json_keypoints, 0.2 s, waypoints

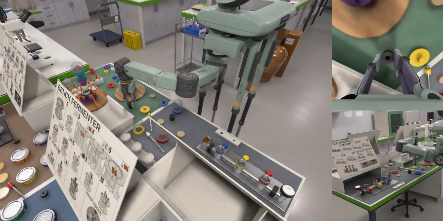R 662 -283 41, 0 0 -100, -57 82 0, 31. Base. Camera 1098 486 729, -52 -54 -66, -71 70 -2
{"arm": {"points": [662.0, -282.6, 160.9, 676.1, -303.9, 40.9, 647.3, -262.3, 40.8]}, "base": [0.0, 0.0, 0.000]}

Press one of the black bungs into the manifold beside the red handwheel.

{"arm": {"points": [662.9, -282.5, 168.9, 674.3, -299.8, 48.9, 651.1, -266.2, 48.8]}}
